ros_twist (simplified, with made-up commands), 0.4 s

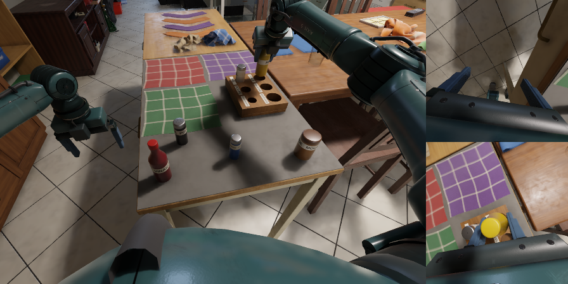R 715 -380 868, 48 -12 -87, -24 -97 0, 41. L 543 195 755, 0 0 -100, 0 -100 0, 110. Base. Head -16 48. Camera 105 -22 1181, 64 -18 -74, -27 -96 0

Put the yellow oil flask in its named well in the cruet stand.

right_twist: {linear: {x: 0.010, y: -0.005, z: -0.025}, angular: {x: 0.00, y: 0.00, z: 0.00}}
right_gripper: {position: 0.035}
left_twist: {linear: {x: 0.000, y: 0.000, z: 0.000}, angular: {x: 0.00, y: 0.00, z: 0.00}}
left_gripper: {position: 0.110}
cmd_vel: {linear: {x: 0.000, y: 0.000}, angular: {z: 0.000}}
head: {pan: 0.00, tilt: 0.00}
